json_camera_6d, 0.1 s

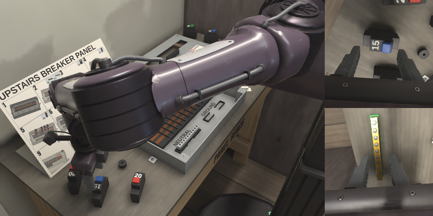R 442 -190 1278, 1 76 65, -79 -40 47, 32. L -182 183 778, 1 76 65, 13 -65 75, 60. Base. Camera 1572, -1 -76 -65
{"right": {"position": [0.442, -0.190, 1.278], "rotation": [-0.618, 0.513, -0.596, -0.786, -0.397, 0.474], "gripper": 0.032}, "left": {"position": [-0.182, 0.183, 0.778], "rotation": [-0.991, -0.079, 0.104, 0.130, -0.648, 0.751], "gripper": 0.060}, "base": [0.000, 0.000, 0.000]}

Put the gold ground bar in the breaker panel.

{"right": {"position": [0.443, -0.175, 1.286], "rotation": [-0.618, 0.513, -0.595, -0.786, -0.398, 0.473], "gripper": 0.032}, "left": {"position": [-0.182, 0.182, 0.778], "rotation": [-0.991, -0.078, 0.104, 0.130, -0.648, 0.750], "gripper": 0.060}, "base": [0.000, 0.000, 0.000]}
